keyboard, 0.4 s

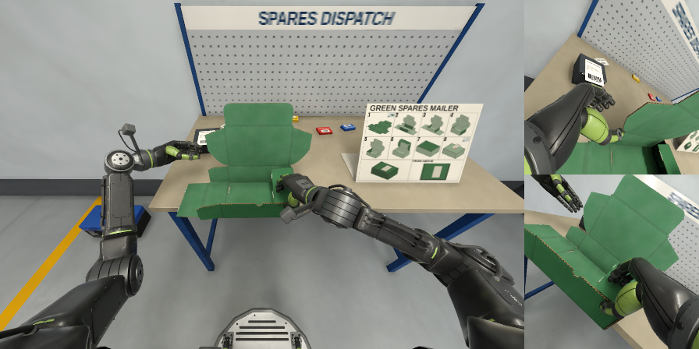R 67 444 340, -22 94 27, -30 -32 90, 45, tips 15 17 125, 21 74 125, 4 79 125, -12 79 122, -27 74 109. L -234 390 501, 95 29 13, 19 -17 -97, 50, tips 15 -14 124, 21 -79 126, 4 -80 125, -12 -80 122, -28 -82 109. Base. Head 0 45. Camera 532, 0 71 71, 100 0 0

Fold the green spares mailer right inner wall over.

R> x2 L> d61 f2 w6 q1 l2 x12 thumb 0 -5 0 index 0 5 0 middle 0 9 0 ring 0 5 0 little 0 6 0
